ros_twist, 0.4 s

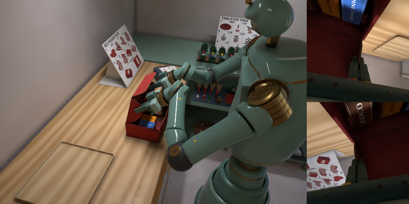R 539 -102 958, 80 -4 -60, 7 100 2, 2. L 535 106 959, 79 6 -61, -9 100 -2, 2. Base. Camera 245 927 1597, 22 -80 -56, -95 -30 5

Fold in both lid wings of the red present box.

right_twist: {linear: {x: -0.051, y: 0.000, z: -0.044}, angular: {x: 0.01, y: -0.69, z: -0.01}}
right_gripper: {position: 0.000}
left_twist: {linear: {x: -0.052, y: 0.000, z: -0.045}, angular: {x: 0.00, y: -0.68, z: 0.02}}
left_gripper: {position: 0.000}
cmd_vel: {linear: {x: 0.000, y: 0.000}, angular: {z: 0.000}}
